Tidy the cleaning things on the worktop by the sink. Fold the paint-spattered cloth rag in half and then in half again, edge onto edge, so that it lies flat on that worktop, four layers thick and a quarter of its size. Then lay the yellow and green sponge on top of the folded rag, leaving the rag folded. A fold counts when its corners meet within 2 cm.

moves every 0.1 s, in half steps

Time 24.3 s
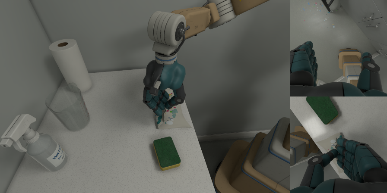C544 R510605348500600500408500539000t500486680i543506683m514506683r486506683l457506683e566549410 L620608181501600500425500566156t500597680i543407683m514407683r486407683l457407683e681550238

R522510492500496500500
R539524485500494500500
R548532482500494500500
R544532484500494500500
R537534488500494500500
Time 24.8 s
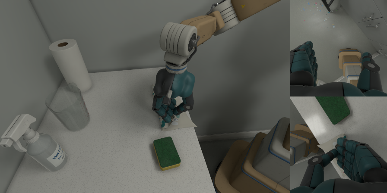C544 R519612345500600500406500535000t500486680i543506683m514506683r486506683l457506683e572556409 L620608181501600500425500566156t500597680i543407683m514407683r486407683l457407683e680550238

R528534491500494500500
R522532492
R517528495
R511514498
hold
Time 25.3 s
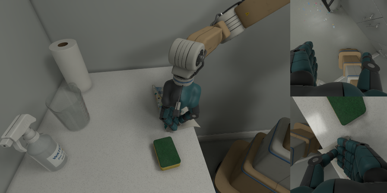C544 R523621343500600500405500532000t500486680i543506683m514506683r486506683l457506683e577562407 L620608181501600500425500566156t500597680i543407683m514407683r486407683l457407683e680550238

R504496501
hold
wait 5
R495476505500498500500
R488456508500494500500
R484446511
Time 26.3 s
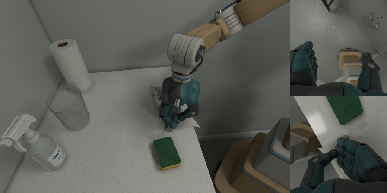C544 R522617344500600500405500530000t500486680i543506683m514506683r486506683l457506683e575560408 L620608181501600500425500566156t500597680i543407683m514407683r486407683l457407683e680550238

R483450513500496500500
R481452515
R479454514
R479456514
R481462515
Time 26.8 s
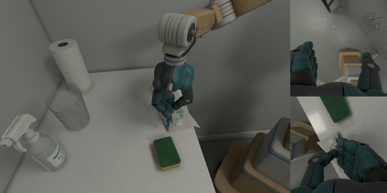C544 R516605347500600500404500529000t500486680i543506683m514506683r486506683l457506683e568550412 L620608181501600500425500566156t500597680i543407683m514407683r486407683l457407683e680550238

R490476510
hold
hold
hold
hold
R527498499
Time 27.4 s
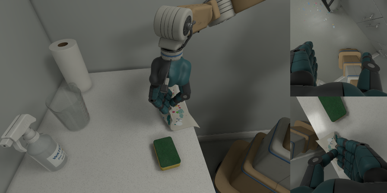C544 R514603348500600500404500529000t500486680i543506683m514506683r486506683l457506683e567548413 L620608181501600500425500566156t500597680i543407683m514407683r486407683l457407683e680550238

R549502497500498502500
R556510496500494502500
R548520491500490500500
R541532487500492498500
R535538486500494498500
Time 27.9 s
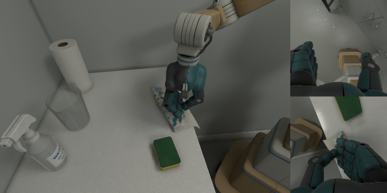C544 R526608346500600500403500523000t500486680i543506683m514506683r486506683l457506683e573554414 L620608181501600500425500566156t500597680i543407683m514407683r486407683l457407683e680550238

R528538489
R526538491
R522536492
R517530495
R511516498
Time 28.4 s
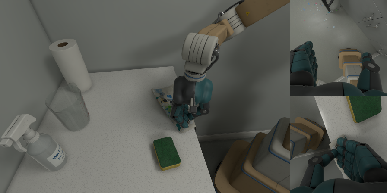C544 R532618343500600500402500522000t500486680i543506683m514506683r486506683l457506683e580563411 L620608181500600500425500566156t500597680i543407683m514407683r486407683l457407683e680550238

hold
R502498500
R502496500
hold
hold
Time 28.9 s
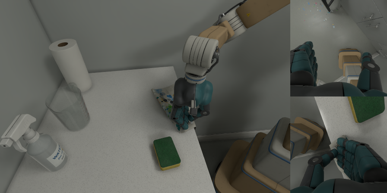C544 R532619343500600500402500522000t500486680i543506683m514506683r486506683l457506683e581564410 L620608181501600500425500566156t500597680i543407683m514407683r486407683l457407683e680550238

hold
hold
hold
hold
hold
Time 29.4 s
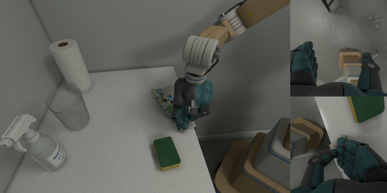C544 R532619343500600500402500522000t500486680i543506683m514506683r486506683l457506683e581564410 L620608181501600500425500566156t500597680i543407683m514407683r486407683l457407683e680550238

hold
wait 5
R502504500
R500512500
R500514502
R500510502
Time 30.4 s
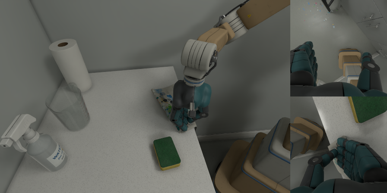C544 R531622343500600500402500522000t500486680i543506683m514506683r486506683l457506683e581565410 L620608181501600500425500566156t500597680i543407683m514407683r486407683l457407683e680550238

hold
R504500501
hold
hold
hold
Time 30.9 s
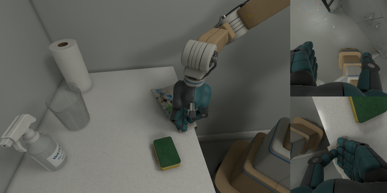C544 R531622343500600500402500522000t500486680i543506683m514506683r486506683l457506683e582565409 L620608181501600500425500566156t500597680i543407683m514407683r486407683l457407683e680550238

R478500500500512500500
R453500500500522500500
R441500501500526500500
R442500504500526500500
R444500508500526502500
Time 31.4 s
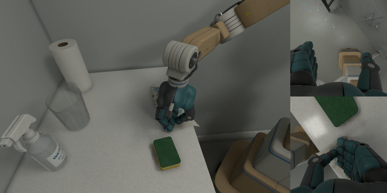C544 R519622343501600500409501540000t500486680i543506683m514506683r486506683l457506683e576562405 L620608181500600500425500566156t500597680i543407683m514407683r486407683l457407683e680550238

R447498511502524502500
R449500511502524502500
R454500508500522502500
R472498507500514502500
hold
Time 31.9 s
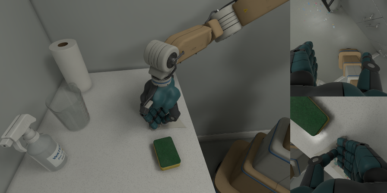C544 R507622345501600500417501555000t500486680i543506683m514506683r486506683l457506683e570558401 L620608181501600500425500566156t500597680i543407683m514407683r486407683l457407683e680550238

hold
hold
R505482505500498500500
R508464510500494500500
R513456519500488500500
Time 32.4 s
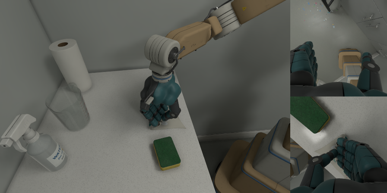C544 R508618346500600500415500552000t500486680i543506683m514506683r486506683l457506683e569556403 L620608181501600500425500566156t500597680i543407683m514407683r486407683l457407683e680550238

R518460526500486500500
R519466530500488500500
R521474532500492500500
R523490531500496500500
R526504525
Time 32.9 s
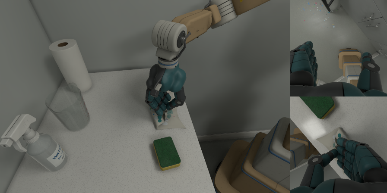C544 R513613354499600500411499545000t500486680i543506683m514506683r486506683l457506683e570551415 L620608181501600500425500566156t500597680i543407683m514407683r486407683l457407683e681550238

R529514509
R528516493500500498500
R518510489
R509500496
R504496501
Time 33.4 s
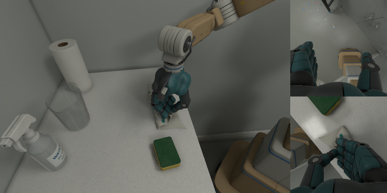C544 R517616353500600500411500545000t500486680i543506683m514506683r486506683l457506683e573553416 L620608181501600500425500566156t500597680i543407683m514407683r486407683l457407683e680550238

hold
hold
hold
R497492483500496500500
R492490466500492500500
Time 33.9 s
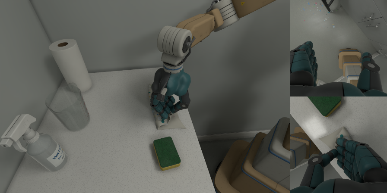C544 R516616351501600500410501543000t500486680i543506683m514506683r486506683l457506683e572554415 L620608181501600500425500566156t500597680i543407683m514407683r486407683l457407683e680550238

R489490457500488500500
R488494463500488502500
R494494479500492502500
hold
hold
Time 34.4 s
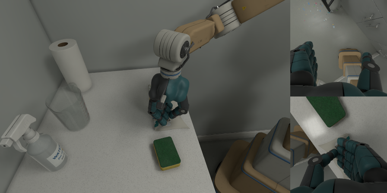C544 R514615345500600500407500537000t500486680i543506683m514506683r486506683l457506683e571557406 L620608181501600500425500566156t500597680i543407683m514407683r486407683l457407683e681550238

hold
hold
hold
R509506504500496500500
R517516509500492500500
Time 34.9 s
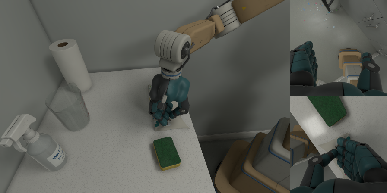C544 R515617345500600500406500535000t500486680i543506683m514506683r486506683l457506683e571557407 L620608181501600500425500566156t500597680i543407683m514407683r486407683l457407683e680550238

R517520509500492500500
R513518506
R509512504500498500500
hold
hold
hold
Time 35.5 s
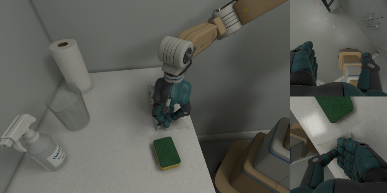C544 R517621346501600500405500532000t500486680i543506683m514506683r486506683l457506683e574559408 L620608181501600500425500566156t500597680i543407683m514407683r486407683l457407683e680550238

hold
R502492500
hold
Rt500507497i500500499m500500499r500500499l500500499
Rt500496499i500510500m500510500r500510500l500510500
R504494501t500489500i500514500m500514500r500514500l500514500
